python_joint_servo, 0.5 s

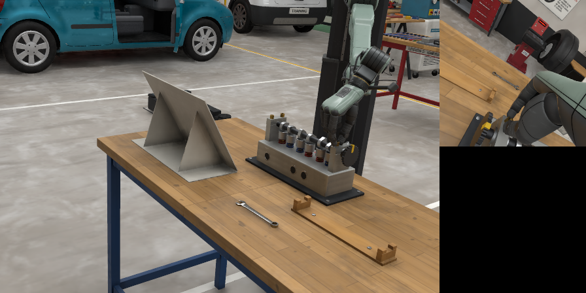R joints -4 42 77 -28 -93 44, 796 -28 1046, 1 1 -100, 67 -74 0, 0, tips 19 43 149, 22 68 150, 8 54 76, -13 52 67. Torso joints 703. Base. Camera 2314 -58 1549, -92 -20 -35, -23 97 7
arm.servo_j([-0.076, 0.738, 1.339, -0.488, -1.629, 0.775])
arm.gripper.move(0.000)
arm.move_thumb(0.019, 0.043, 0.149)
arm.move_index(0.022, 0.068, 0.150)
arm.move_middle(0.008, 0.054, 0.076)
arm.move_ring(-0.013, 0.052, 0.067)
torso.move(0.703)
base.move(0.000, 0.000, 0.000)

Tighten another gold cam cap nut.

arm.servo_j([-0.131, 0.908, 1.002, -0.664, -1.801, 1.319])
arm.move_thumb(0.026, 0.067, 0.140)
arm.move_index(0.025, 0.049, 0.142)
